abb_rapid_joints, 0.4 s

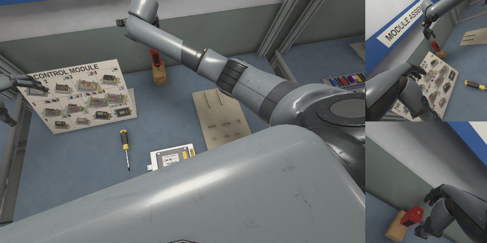R joints 49 17 -40 69 11 -76 56, 729 -103 1142, 1 -4 -100, 97 -23 2, 64, tips 17 6 124, 27 86 125, 6 87 125, -16 87 121. L joints 9 109 -21 126 109 -33 -14, 489 329 1221, 0 0 -100, -77 64 0, 96, tips 17 16 120, 29 -109 121, 6 -110 123, -18 -110 119. Torso joints 905. Base. Head -20 66. Camera 107 -20 1637, 38 -14 -91, -35 -94 0
T_ROB_R: MoveAbsJ [48.9,17.4,-39.5,68.6,11.2,-75.9,56.0], vmax, fine, tool0;
T_ROB_R: g_MoveTo 64.2;
T_ROB_R: Set_thumb [16.8,6.2,123.8];
T_ROB_R: Set_index [27.2,86.4,125.1];
T_ROB_R: Set_middle [5.6,87.4,124.7];
T_ROB_R: Set_ring [-16.2,86.9,121.0];
T_ROB_L: MoveAbsJ [8.8,109.3,-20.7,125.7,108.6,-33.0,-14.3], vmax, fine, tool0;
T_ROB_L: g_MoveTo 96.0;
T_ROB_L: Set_thumb [17.5,15.8,120.3];
T_ROB_L: Set_index [29.4,-109.0,121.3];
T_ROB_L: Set_middle [5.6,-110.4,123.2];
T_ROB_L: Set_ring [-18.3,-109.7,119.3];
Set_torso [905.5];
Set_base [0.0,0.0,0.0];
Set_head [-20.2,66.2];

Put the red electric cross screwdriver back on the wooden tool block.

T_ROB_R: MoveAbsJ [37.6,20.2,-38.8,93.0,6.1,-89.8,58.4], vmax, fine, tool0;
T_ROB_R: g_MoveTo 64.1;
T_ROB_R: Set_thumb [16.9,5.4,123.9];
T_ROB_R: Set_index [27.5,86.4,125.1];
T_ROB_R: Set_middle [5.6,87.8,124.7];
T_ROB_R: Set_ring [-16.2,87.7,120.9];
T_ROB_L: MoveAbsJ [8.9,109.0,-20.7,125.5,108.4,-33.2,-14.2], vmax, fine, tool0;
T_ROB_L: Set_thumb [17.5,15.4,120.3];
T_ROB_L: Set_index [29.0,-109.1,121.3];
T_ROB_L: Set_middle [5.6,-110.6,123.2];
T_ROB_L: Set_ring [-18.5,-109.7,119.2];
Set_base [0.1,0.0,0.0];
